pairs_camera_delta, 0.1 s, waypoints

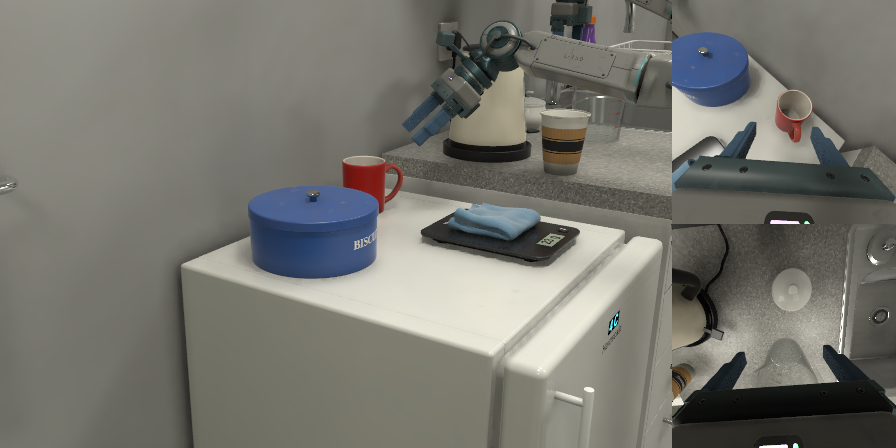R 516 -372 1733, 1 95 31, 58 -26 78, 110. L 140 -166 1369, -71 67 21, -10 -39 92, 78. Camera 425, -1 -95 -31

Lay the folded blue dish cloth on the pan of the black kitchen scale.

R: position x=+0 y=-1 z=+0 rotation rx=+0.1 ry=+0.0 rz=+0.0 | L: position x=+25 y=+16 z=-16 rotation rx=+4.6 ry=-7.1 rz=-13.4 grip=-14
